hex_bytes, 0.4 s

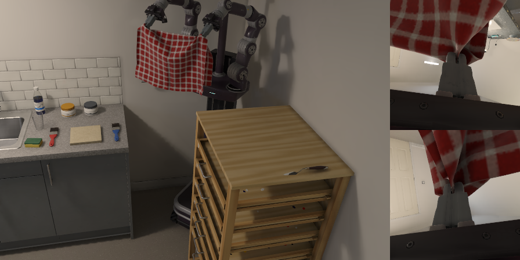R -233 544 1934, -40 54 -74, 88 1 -47, 2. L 70 547 1836, -50 53 -68, 81 2 -58, 2. Camera 1334, 3 52 85, 100 -5 0

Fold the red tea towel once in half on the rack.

AD47E99CD81D9D4824FFFB037D698F832A0D842FFF
